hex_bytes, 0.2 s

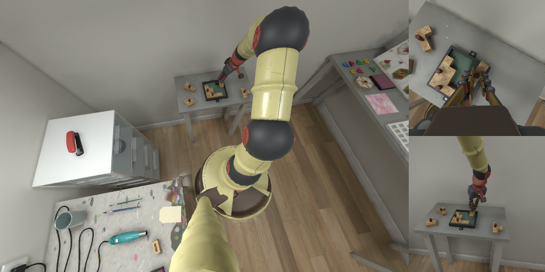R 124 736 710, -25 93 28, 73 0 68, 14. Camera 818, 0 93 36, 100 0 0

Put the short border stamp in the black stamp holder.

7AD8127E285B7FE71FFFF
